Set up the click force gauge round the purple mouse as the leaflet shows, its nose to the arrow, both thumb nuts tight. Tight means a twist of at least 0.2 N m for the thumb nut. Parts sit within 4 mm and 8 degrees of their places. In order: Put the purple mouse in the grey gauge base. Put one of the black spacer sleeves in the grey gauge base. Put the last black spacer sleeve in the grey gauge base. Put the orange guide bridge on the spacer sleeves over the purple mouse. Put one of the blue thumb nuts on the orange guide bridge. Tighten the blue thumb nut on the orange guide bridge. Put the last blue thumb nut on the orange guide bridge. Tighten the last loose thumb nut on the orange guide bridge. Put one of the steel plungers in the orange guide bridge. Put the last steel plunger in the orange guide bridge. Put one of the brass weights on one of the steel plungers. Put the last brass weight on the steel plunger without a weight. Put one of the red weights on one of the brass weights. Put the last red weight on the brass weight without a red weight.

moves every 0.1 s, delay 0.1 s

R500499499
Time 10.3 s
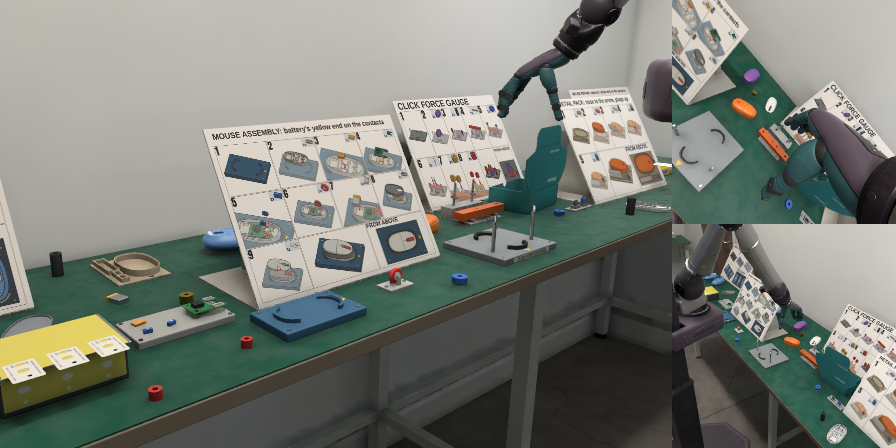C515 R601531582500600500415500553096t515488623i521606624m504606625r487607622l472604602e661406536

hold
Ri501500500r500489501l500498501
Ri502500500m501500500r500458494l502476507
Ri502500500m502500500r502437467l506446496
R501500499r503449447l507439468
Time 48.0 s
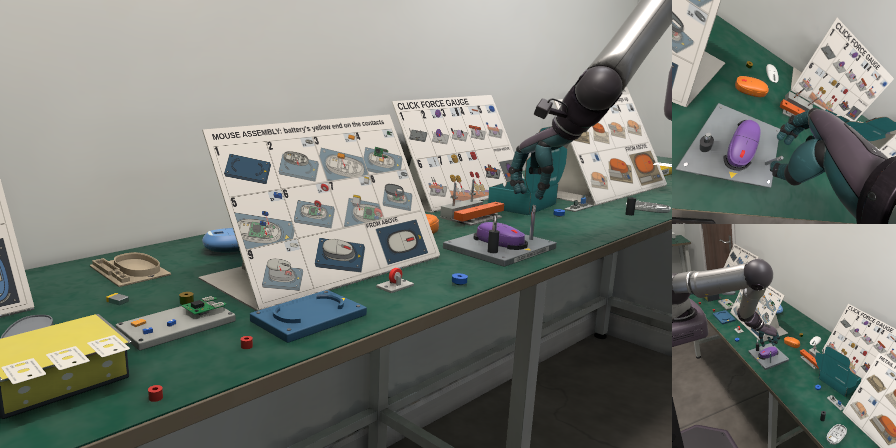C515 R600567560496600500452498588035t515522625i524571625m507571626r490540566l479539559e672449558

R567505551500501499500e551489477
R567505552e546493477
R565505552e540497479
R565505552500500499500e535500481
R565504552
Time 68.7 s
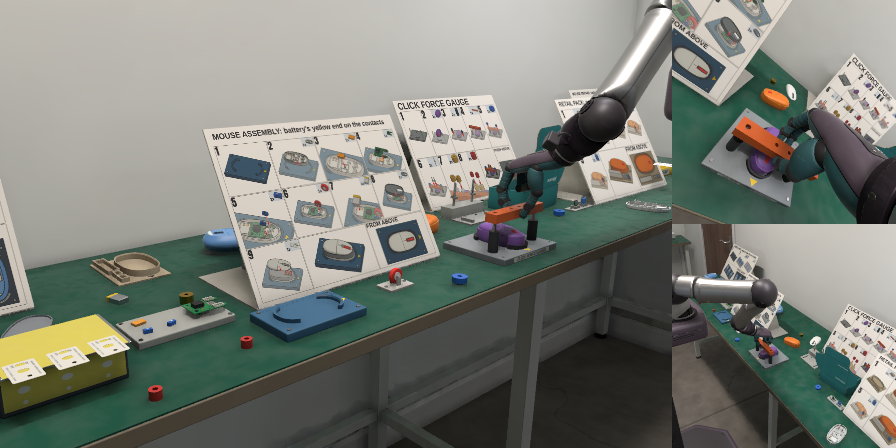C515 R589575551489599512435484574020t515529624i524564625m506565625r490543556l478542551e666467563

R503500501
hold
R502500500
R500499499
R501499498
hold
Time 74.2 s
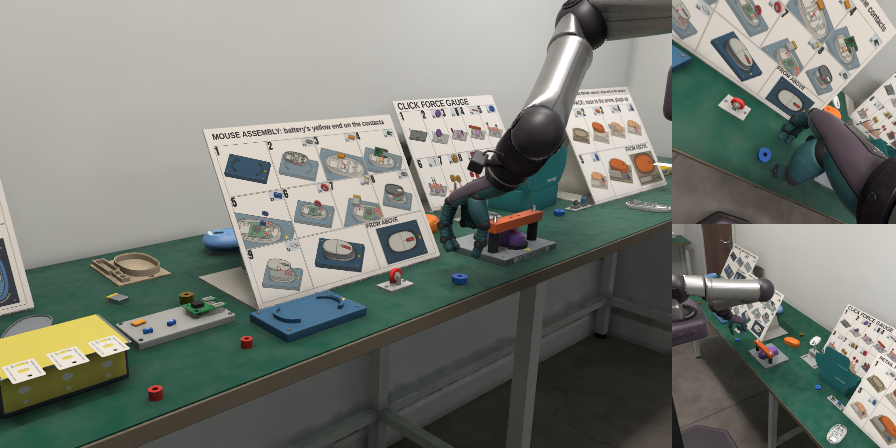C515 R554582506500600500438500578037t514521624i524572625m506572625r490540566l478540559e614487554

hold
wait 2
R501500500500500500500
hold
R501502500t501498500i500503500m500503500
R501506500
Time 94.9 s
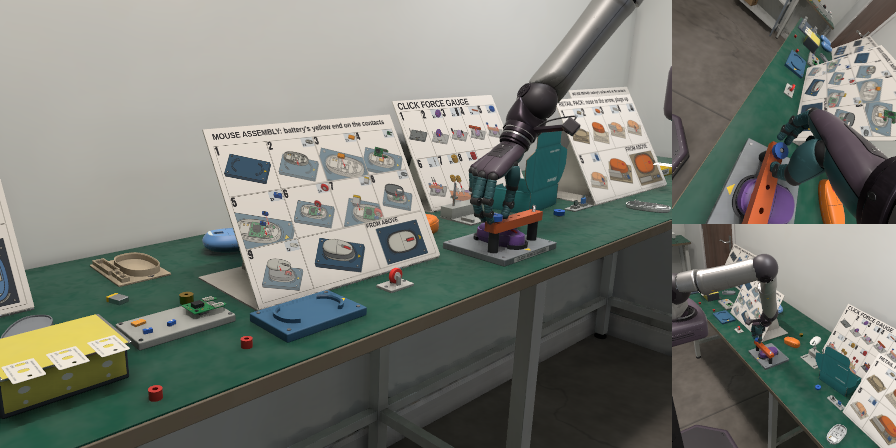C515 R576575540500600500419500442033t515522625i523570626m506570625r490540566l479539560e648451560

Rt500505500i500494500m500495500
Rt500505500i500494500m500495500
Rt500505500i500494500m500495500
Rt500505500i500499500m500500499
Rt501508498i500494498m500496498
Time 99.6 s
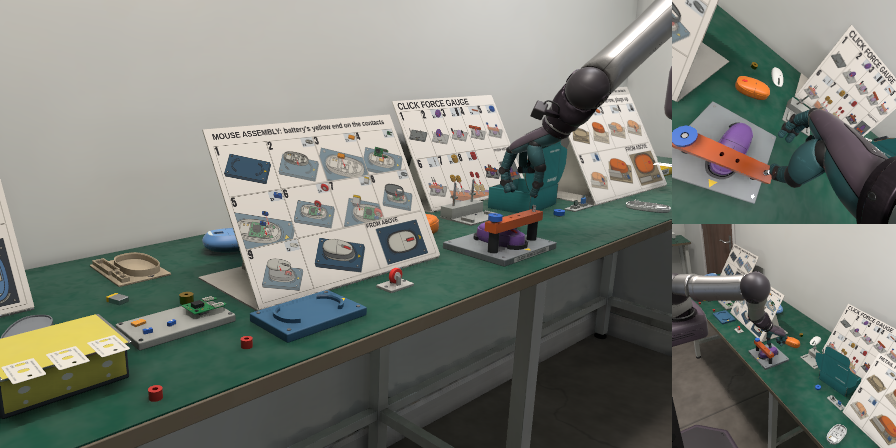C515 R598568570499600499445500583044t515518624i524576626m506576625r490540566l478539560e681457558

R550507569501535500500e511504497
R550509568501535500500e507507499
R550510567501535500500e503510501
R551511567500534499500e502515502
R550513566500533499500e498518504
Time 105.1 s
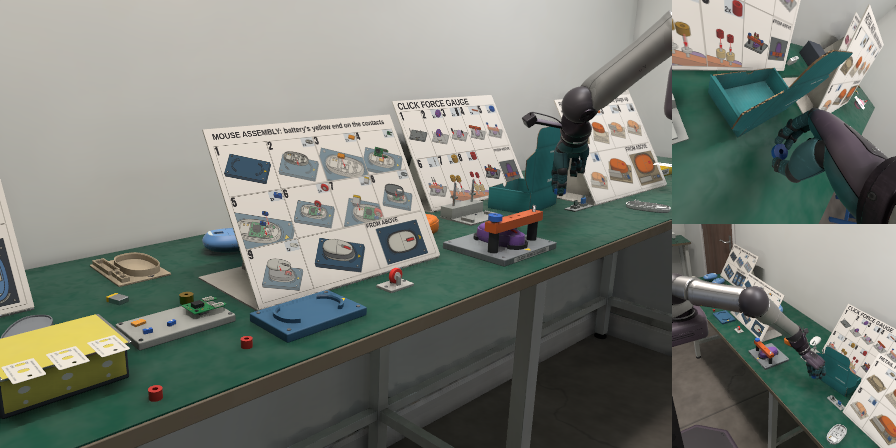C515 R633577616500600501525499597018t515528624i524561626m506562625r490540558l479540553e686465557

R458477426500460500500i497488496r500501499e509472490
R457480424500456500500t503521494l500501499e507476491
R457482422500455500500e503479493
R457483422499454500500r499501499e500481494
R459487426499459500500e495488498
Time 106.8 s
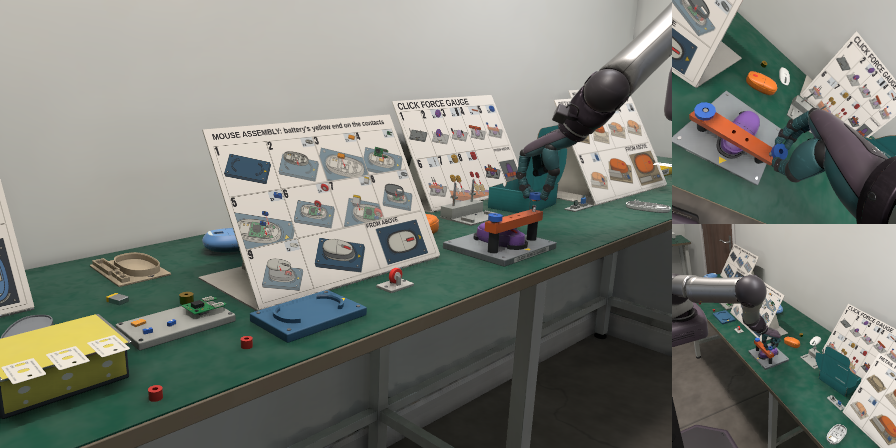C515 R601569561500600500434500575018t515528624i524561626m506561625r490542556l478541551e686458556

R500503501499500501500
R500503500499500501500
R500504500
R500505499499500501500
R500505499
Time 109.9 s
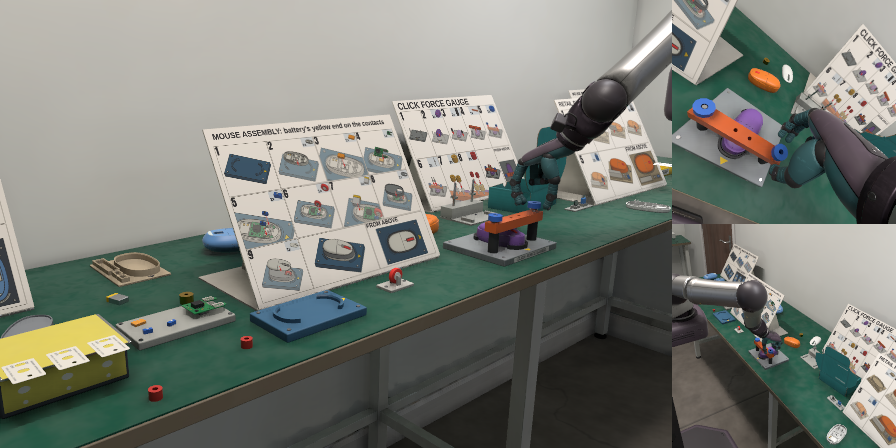C515 R600573562498600498434500575044t515517624i524576625m506576625r490539564l479539558e685462557

R484503505501497500500r500500502
R481501501501495500500r500501501
R479500504501495500500t502504500r500501501
R483500511501495500500t503507500
R490500518501495499500t502511500
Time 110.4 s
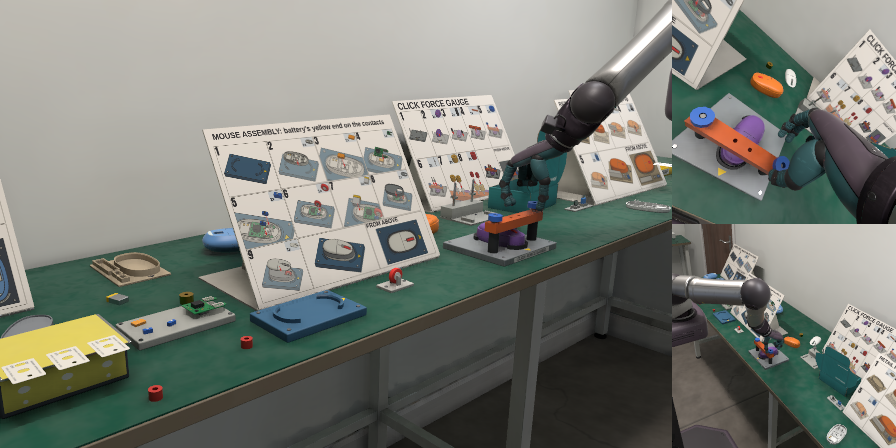C515 R595574564499600498431500573052t514509624i524576625m506576625r490540566l478539559e680462559

R500500520501494499500t499513500e499494499
R511500518501494499500t495513499e509495496
R519500511501494500500t492508499e517496494
R522500500501494500500t490501499
R518500490501494500500t492495500
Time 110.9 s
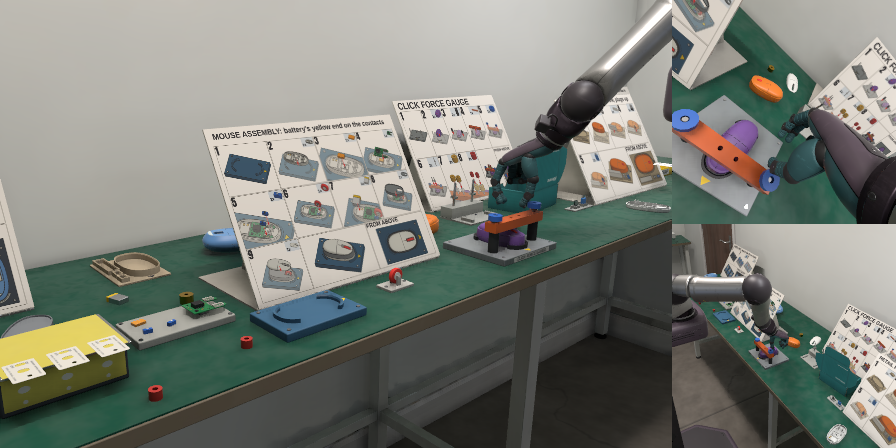C515 R594574570500600499426501567035t519527623i524576625m506576625r490540566l478539559e678459559

R511501481501494500500t495491501
R501501477501494500500t498489502
R491501478500494500500t501489502
R483500483500494500500t505490501
R478500491500494500500t510494501
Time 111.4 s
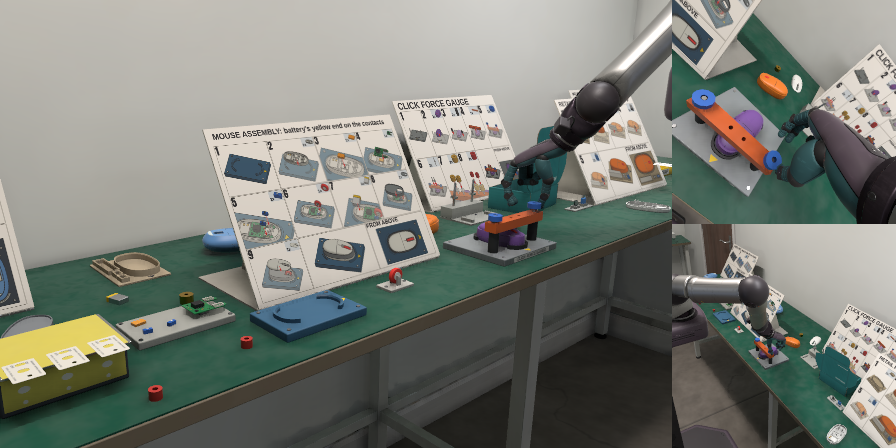C515 R598575565500600501420500561045t504516624i524576625m506576625r490540566l478539559e681459558

R479500500500494500500t514501501
R484499510500494500500t515509501
R492499517500495500500t511517501
R503499519500495500500t503520500
R513499516501495500500t498519499
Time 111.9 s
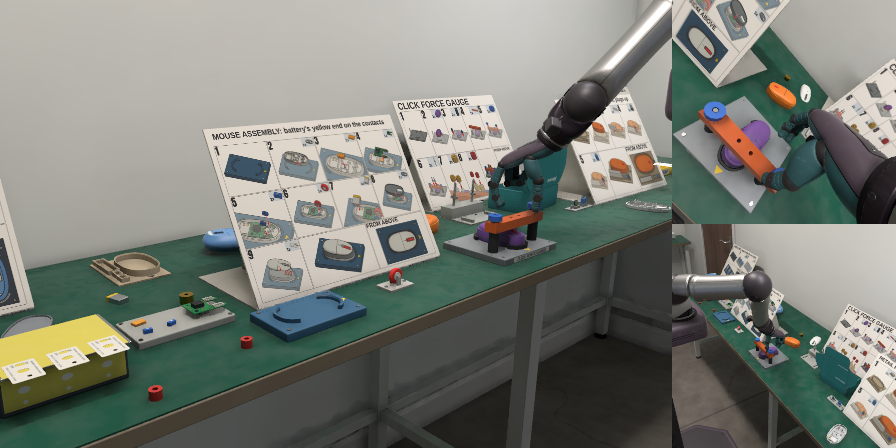C515 R591575565500600500416501554056t524505624i524576625m506576625r490540566l478539559e675457559

R520499508501494500500t495512499
R521500497501494500500t492504500e523502494
R517500486500494500500t491496501
R510501479500494500500t488488502
R500501476500494500500t489480503
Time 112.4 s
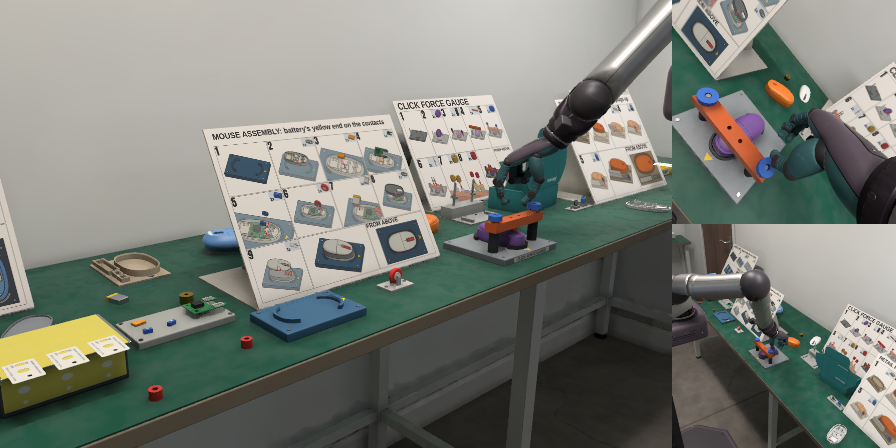C515 R596574568500600501412500548024t522537621i524576625m506576625r490540566l478539559e680456557

R492502478500494500500t493473505
R486502484499494500500t498467506
R485502492499494500500t501464505
R487502501499494500500t504463504
R494503509499495500500t508464502
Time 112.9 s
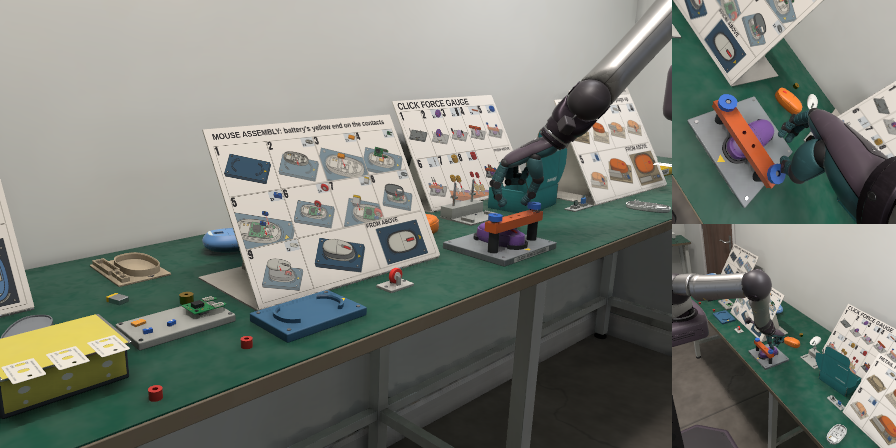C515 R591574563500600501408500539032t505529622i524576625m506576625r490540566l478539559e675455559

R504503514499495500500t511467501
R513504513499495500500t512471500
R522505507500495501500t509474499
R526505499500495501500t505474498
R526506488500495501500t501472498
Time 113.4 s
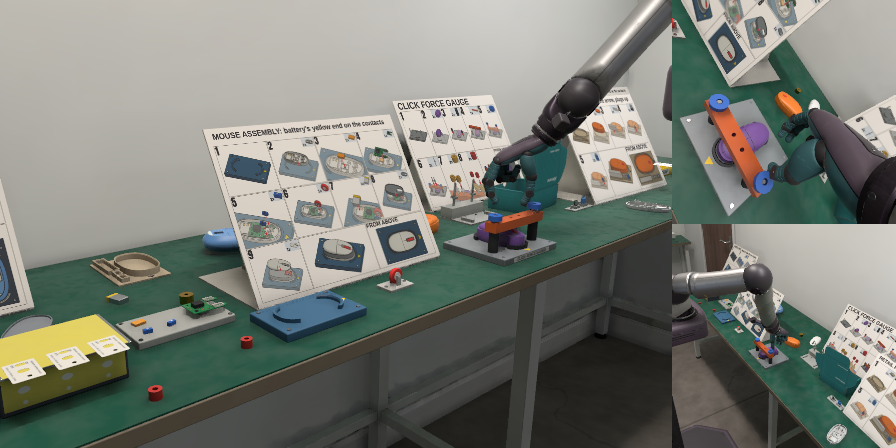C515 R591573568501600500406500533042t519520625i524576625m506576625r490540566l478539559e673452558

R518505478499494501500t503471498
R503501477500494501500t502496499
R492500480500494500500t497518501
R484499486500494500500t496522502
R482499494500495500500t497518501
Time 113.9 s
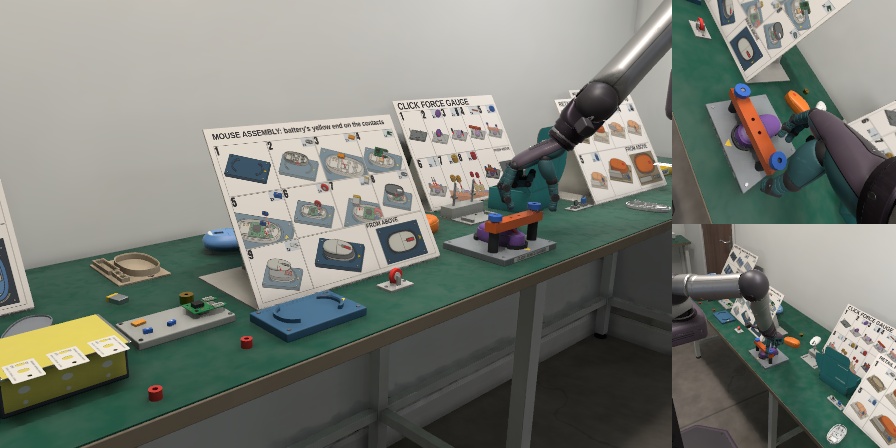C515 R596575561500600500403500525058t517504624i524576625m506576625r490540566l478539559e678455558

R482499503500495500500
R486499512500495500500t498512499
R494499519501494500500t496513499
R504499520501494500500t493511499
R514500517501494500500t489507499
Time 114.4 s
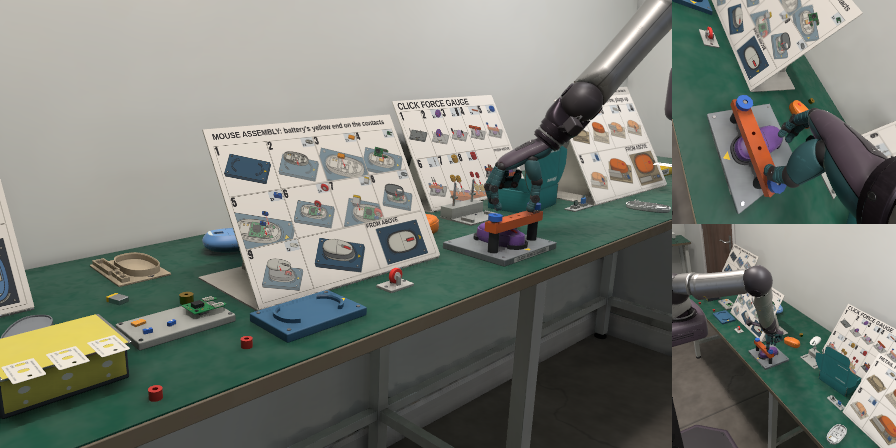C515 R590575562500600499402500518045t523517624i524576625m506576625r490540566l478539559e672454559

R521500508500494500500t490499500
R522500496500494500500t493494500
R518500487500494500500t497491501
R510500480500494500500t501490501
R500500477500494500500t504490501
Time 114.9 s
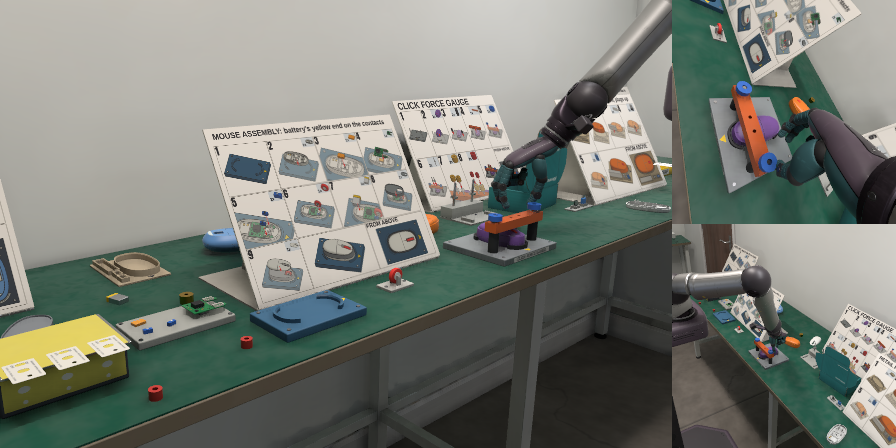C515 R596575565500600500400500510036t508525623i524576625m506576625r490540566l478539559e677453558

R490500479500494500500t508492501
R483500484500494500500t511497501
R479500493499495500500t513504501
R481499503499495500500t511512501
R486499513500495500500t506517501
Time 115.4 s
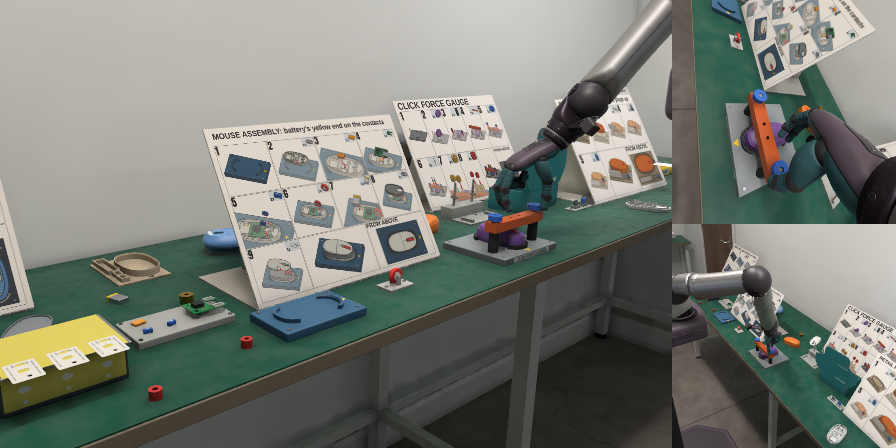C515 R594575559500600501400500502059t514502624i524576625m506576625r490540566l478539559e674453558

R496499518501494500500t499520500
R507499519501494500500t493516499
R516500515501494501500t489511499
R522500506500494501500t488501500e516498496
R522501494500494500500t490494501e514499496
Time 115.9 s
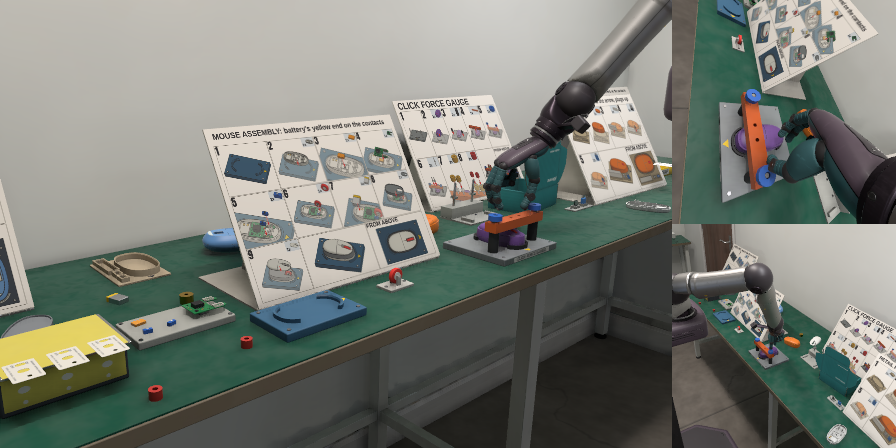C515 R592575565500600500400500493030t521532622i524576625m506576625r490540566l478539559e673453559

R517501485500494500500t493487502e510498497
R509501478500494500500t498481503e504500499
R499500477500494500500t503478504e497500501
R492501479499494500500t509476504
R487500485499495499500t515477504
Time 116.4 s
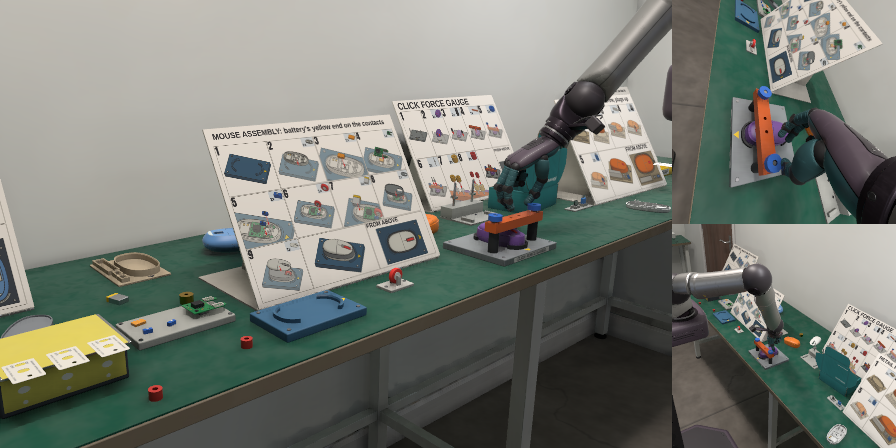C515 R595574561499600502401500486031t500530621i524576625m506576625r490540566l478539559e674452558

R486501493498495499500t520480504
R489501502498495500500t525485503
R496501509499495500500t527491502
R505501513499496500500t527496501
R514502512499496500500t524499500
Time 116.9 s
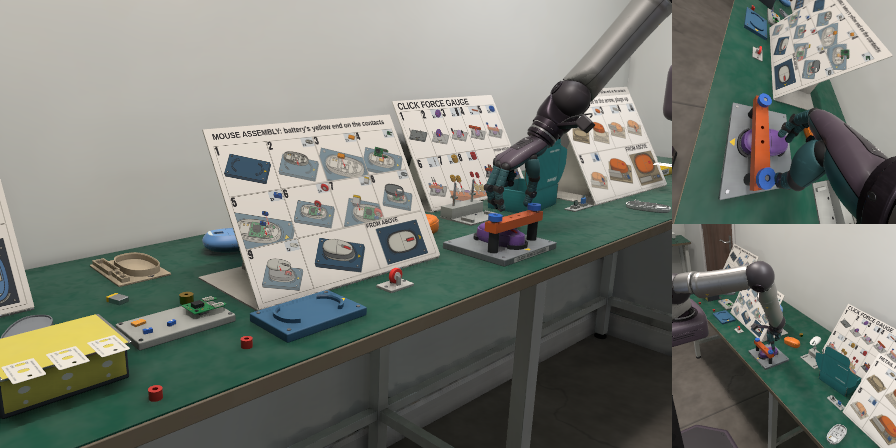C515 R590574561500600501403500477052t506509624i524576625m506576625r490540566l478539559e668452559

R524502508499496500500t520500500
R530501500499496500500t515498500
R530501491t512500500
R523500489t507503500
R514500492t491505500
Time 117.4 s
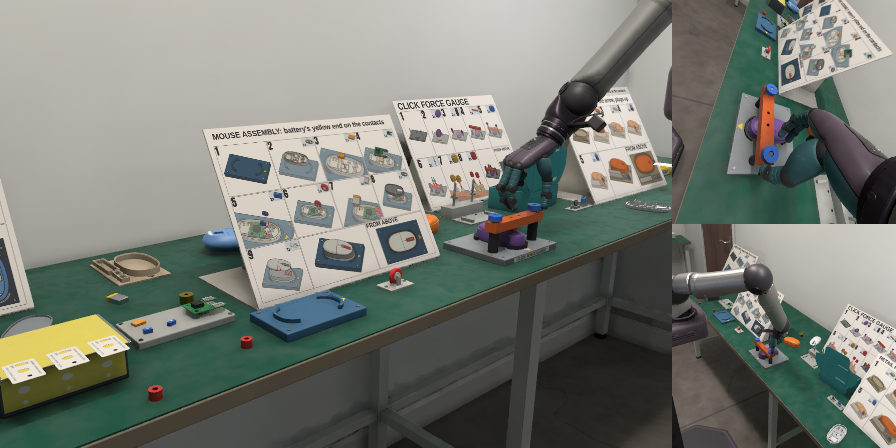C515 R599575563500600500404500470050t531511624i524576625m506576625r490540566l478539559e675452558

R506500496t485505500
Rt487504500
Rt492502500
hold
Rt498501500
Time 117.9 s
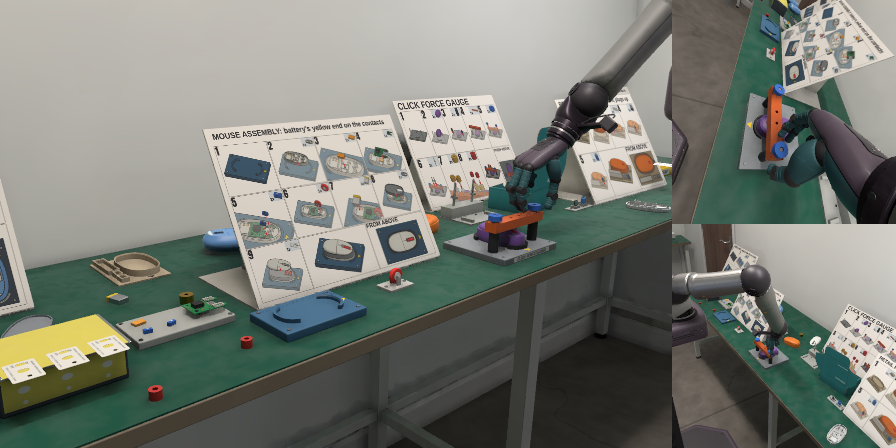C515 R601575562500600500404500470045t517516625i524576625m506576625r490540566l478539559e676452558

hold
hold
R501500500
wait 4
Rt500505500i500495500m500495500
hold
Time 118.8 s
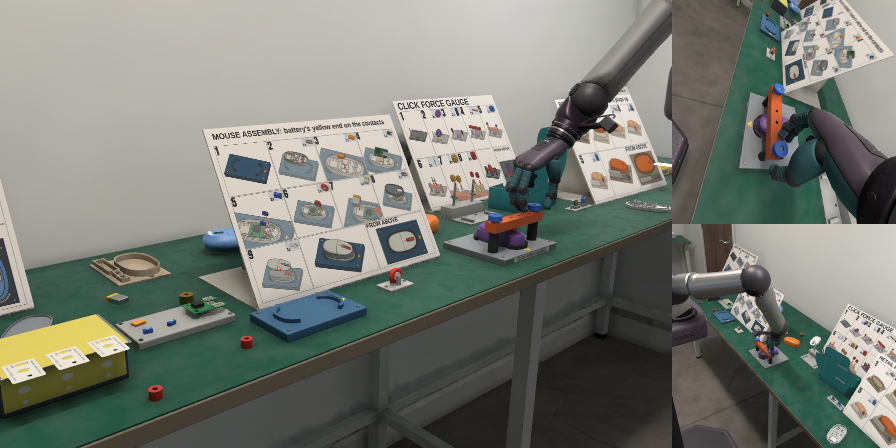C515 R601575562500600500404500470044t515517625i524576625m506576625r490540566l478539559e676452558

Rt500505500i500495500m500495500
Rt500505500i500494500m500495500
Rt500504500i500495500m500495500
Rt500505500i500494500m500495500
Rt500505500i500494500m500495500
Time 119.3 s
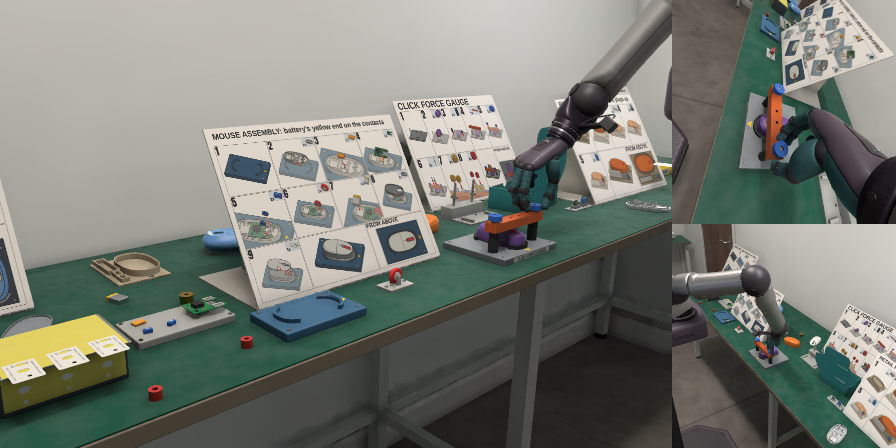C515 R601575562500600500404500470028t515525625i524568626m506567626r490540566l478539559e676452558

Rt500505500i500499500m500495500
Rt500505500m500494500
Rt500502499m500500499
Rt501512497i498490498m500494497r500500499l501500499
Rt502525491i497483495m499487494r500500497l501500497
Rt502525491i498483495m499486494
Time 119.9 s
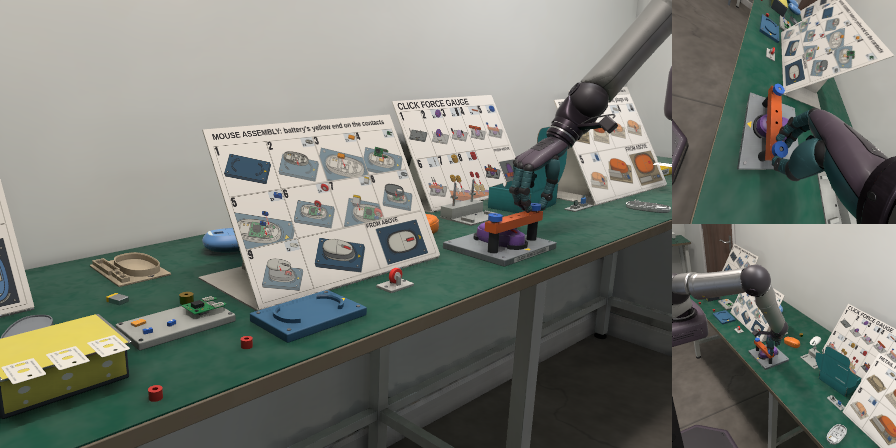C515 R601575562500600500404500470020t515530624i524566626m506564626r490540566l479539559e676452558

Rt503528488i498482494m499485493r500500497
R501499499500507500500t503524491i498484495m500488495r500500497l501501498
R501499499500520500500i497485495l501501498
R501499499500534500500r500500497l500501498
R501499499500542500500
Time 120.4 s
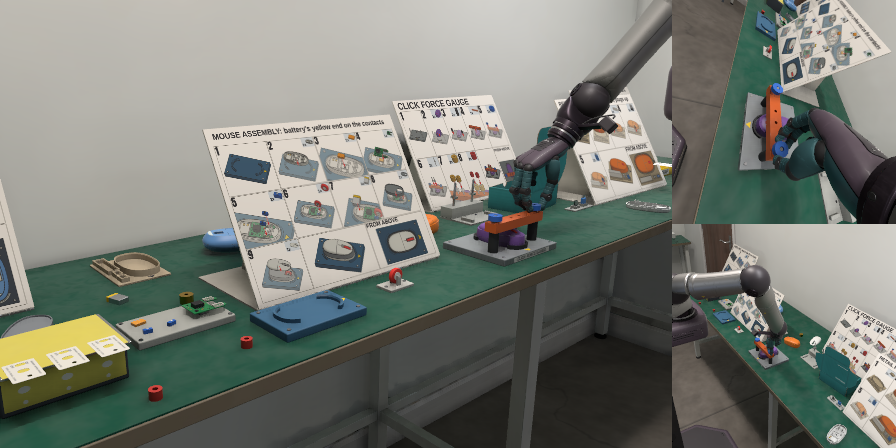C515 R601575562500600500403500477017t515532624i525564626m506562625r490540561l479540555e677452557

R501498499501545500500t503524490r500501497l500500498
R500498499501546500500
R500498499501546500500r500501498l500501498e522526497
R501499499500546500500
R501499499500546500500t504527489r499501498
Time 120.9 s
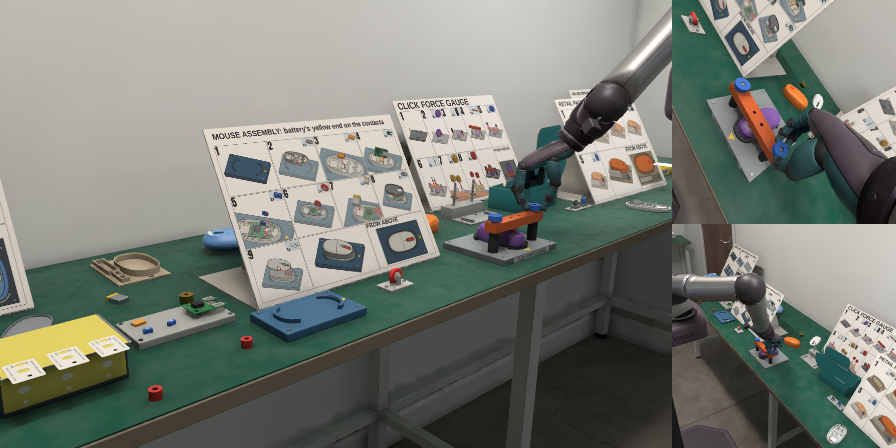C515 R601575562500600500408500538017t514531624i525563626m506561625r490541558l479540552e686457555

R501498500500545500500t505531487i496484494m500487494l500501499e504539503
R500498500501545499500t505534485i496482493m499485493r500501499
R500498500501546499500t505535483i496481492m499484492r500502499e489541509
R500498500501546499500
R501498500501546499500m500486493
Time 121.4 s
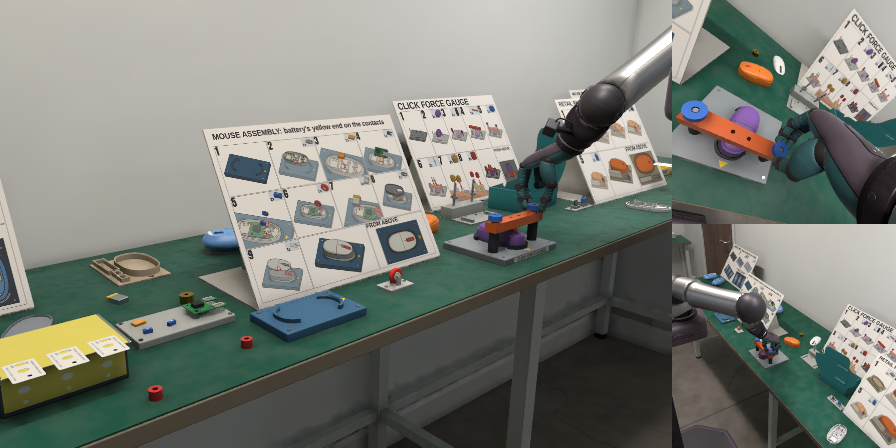C515 R601575562500600500450500587016t515531624i525563625m505561625r490542556l478542551e688473557

R500498500501546499500e472538509
R500498501501546499500
R501498501500546500500e472542502
R501498501500546500500
R501498501500546500500e471530501
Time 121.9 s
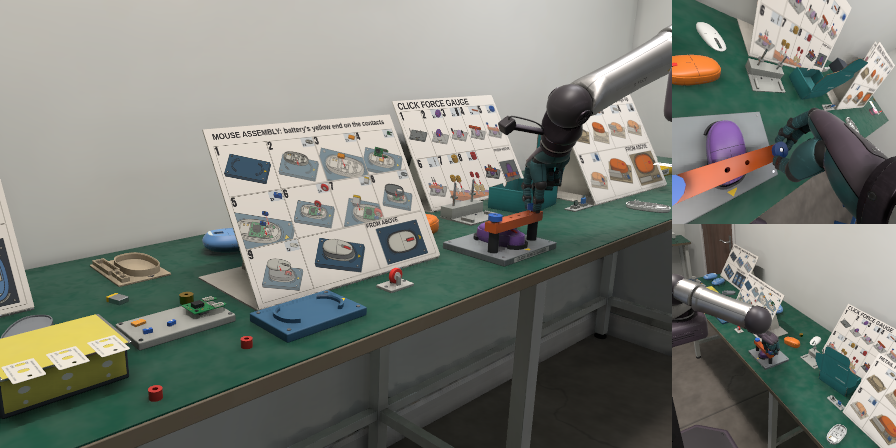C515 R601575562500600500513500599016t515531624i525563625m505560625r490543556l478542551e678489560

R501499501500546499500e463512505
R501499501501546499500e459495508
R501498501501546499500e459484509
R501498501500546499500e462478508
R501498501500546499500e467474507
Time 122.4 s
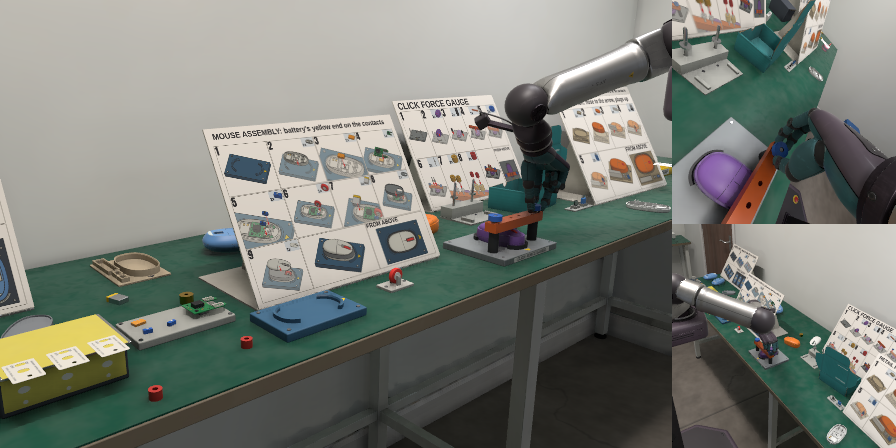C515 R601575562500600500570500571016t515531624i525563625m505560624r490543556l478542551e664494562

R502498501500546499500e469473505
R502498501500546500500e474470504
R502498501500540500500e478475502
R502498501500527500500
hold
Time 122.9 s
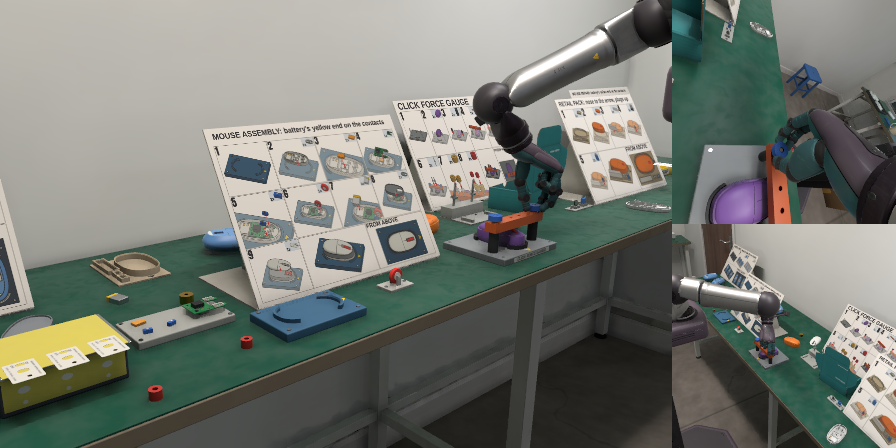C515 R601575562500600500599500511016t515531624i525562625m505560624r490543556l478542551e651483564

hold
hold
hold
R501499499
hold
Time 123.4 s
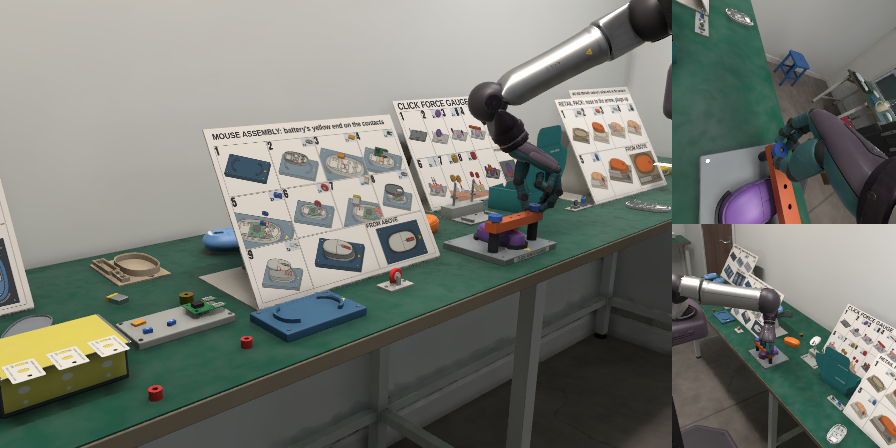C515 R601575562500600499600500503016t515531624i525562625m505560624r490543556l478542551e650482564

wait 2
Rt503525491i497487496m501491496
Rt501506498i499497499m500498499
Rt500499500i500501500m500501500
Rt500497500i500503500m499503500
Rt500494500i500506500m500507500r500499501l500500501
Rt500487500i500515500m500515501r500498504l501498503
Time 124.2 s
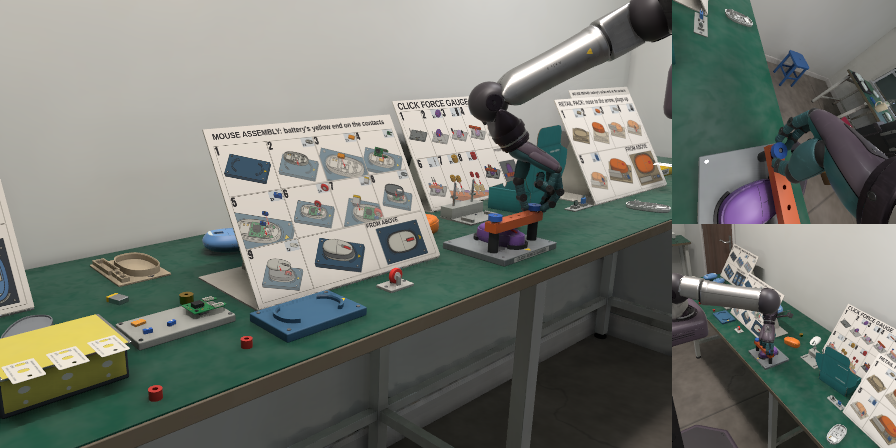C515 R601575561500600499600500503024t515526624i525566625m504563625r490543556l478542551e650482564

Ri499511500m501513501r500499503l501497504
Rt500494500i499506500m501508500r500498506l500499504
R500500500m501502500r500499504l500499503
Rt500501500r500500504
R500500500500494500500t500501500m501500500r500500502l500500502
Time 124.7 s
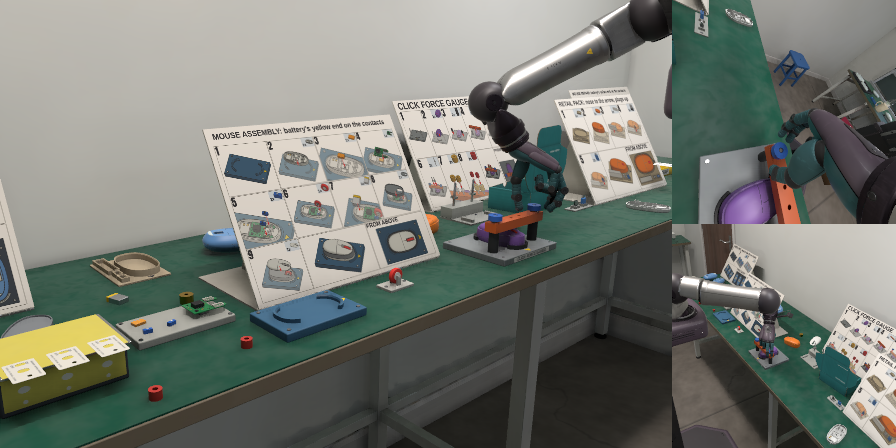C515 R601575562500600499600500503045t515516624i524577625m506576625r490541562l478539556e650482564

R500499500500475500500r500500502l501500502
R500498501500455500500r500500502e499480501
R500498500500441500500r500500502l501500502
R500498499500436500500
R500499499501434500500l500500501e510467500
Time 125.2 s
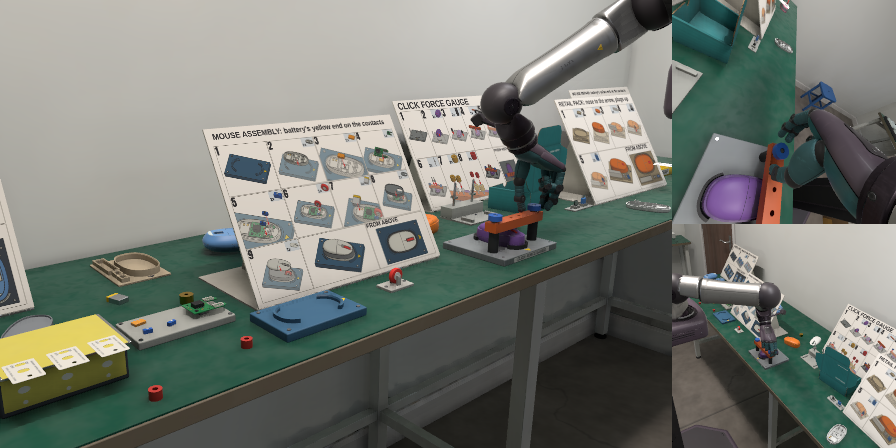C515 R601575562500600499582500558045t515517624i524577625m506576625r490541566l479539559e650475564

R501499499501434500500
R501499498500434500500e521465497
R502499498500434500500
R502499498500434500500e531464493
R502499498500434501500
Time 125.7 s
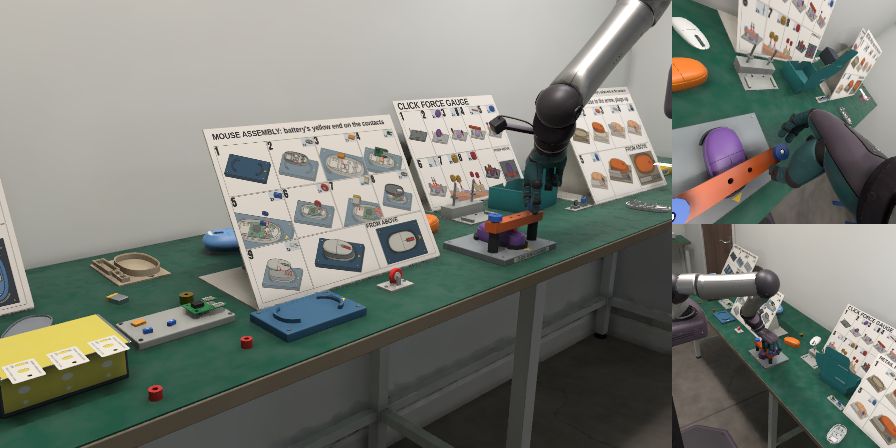C515 R601575562501600500510500599045t515517624i524577625m506576625r490541566l479539560e655463563

R502499499500434501500e539469489
R502499499500434501500
R502499499500434500500e542482488
R503499499500434500500
R503499500500434500500
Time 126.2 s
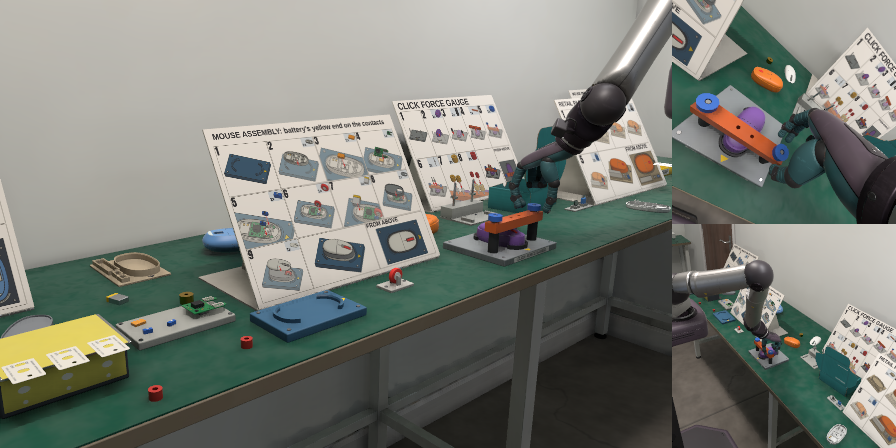C515 R600575562500600501419500559045t515517624i524577625m506576625r490541566l479539560e672450558

R504500500500434500500
R504500501500434500500
R504500503499440500500e530534498
R504499503499459500500e516527500
Re508515500
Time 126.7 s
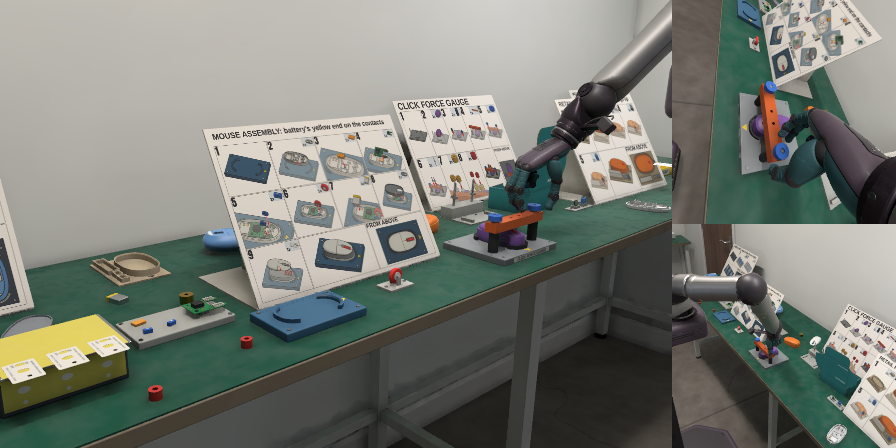C515 R601575562501600501402501481045t515517624i524577625m506576625r490541566l479539560e684456556

hold
hold
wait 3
R499500499
hold
R499500499
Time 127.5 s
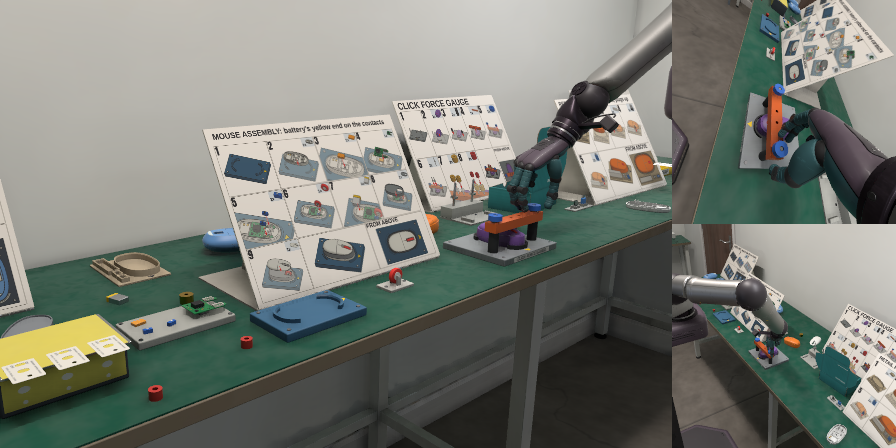C515 R602575562500600500404500471045t515517624i524577625m506576625r490541566l479539560e686460556

R499499499
hold
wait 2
Rt500505500i500495500m500495500
hold
Ri500495500m500495500
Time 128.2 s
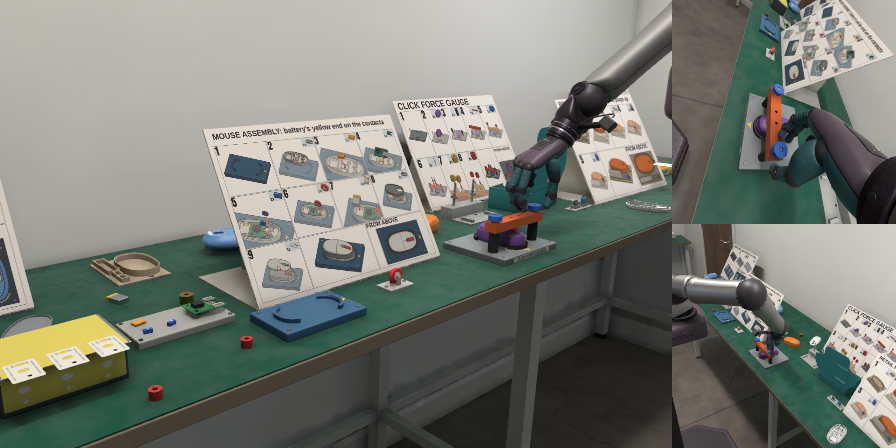C515 R601575562500600500404500471040t515519624i524574625m506573625r490541566l479539560e686460556

Rt500504500i500495500m500495500
Ri500495500m500495500
Rt500504500i500495500m500495500
Rt500504500i500495500m500495500
Rt500504500i500495500m500495500
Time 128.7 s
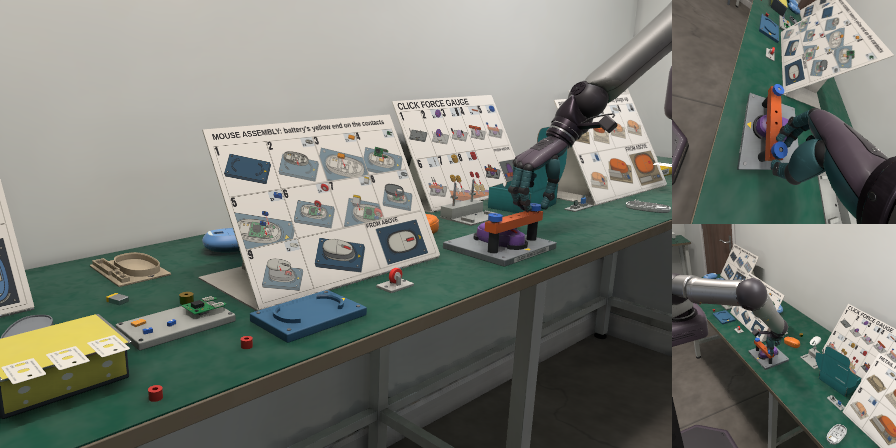C515 R601575562500600500404500471027t515525624i524566625m506566625r490541566l479539560e686460556

Rt500504500i500494500m500499500
Rt500504500i499500500
Rt500502499i499497499m500497499
Rt501516495i498490497m499490496r500500498l500500498
Rt503529489i498483494m499483493r500500497
Rt504535485i497480492m499481491l501500497
R501499500500504500500r500500497
